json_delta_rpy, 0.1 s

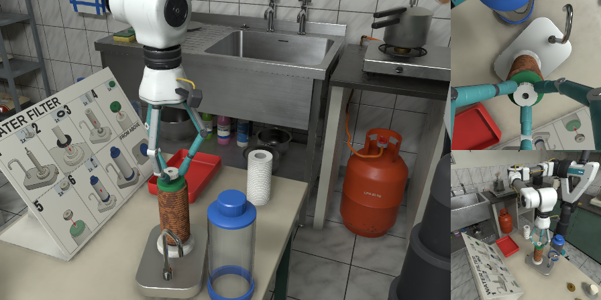R 510 97 207, 0 0 -100, 88 47 0, 24, tips 0 -19 199, 14 9 199, -17 10 200. Camera 229 685 618, 25 -83 -49, -96 -29 0

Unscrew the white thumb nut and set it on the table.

{"arm": {"position": {"x": 0.0, "y": 0.0, "z": -1.0}, "rotation": {"roll": 0.0, "pitch": 0.0, "yaw": -5.5}, "grip": 0.06, "thumb": {"thumb_x": 0.0, "thumb_y": -3.0, "thumb_z": 0.5}, "index": {"index_x": 5.0, "index_y": 2.0, "index_z": 1.5}, "middle": {"middle_x": -6.1, "middle_y": 3.0, "middle_z": 1.5}}}
